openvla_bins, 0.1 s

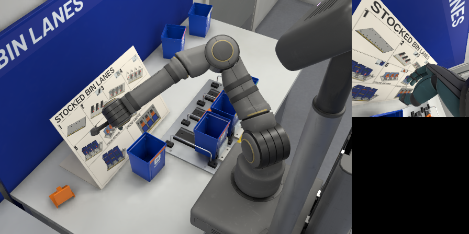R -179 15 1273, 10 55 83, -30 -78 55, 32, tips 13 17 104, 17 61 105, 4 62 105. Base. Camera 1159, -1 -68 -74

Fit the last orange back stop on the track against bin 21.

112 139 120 128 120 124 101 128 128 128 128 128 128 128 128 128 128 128 128
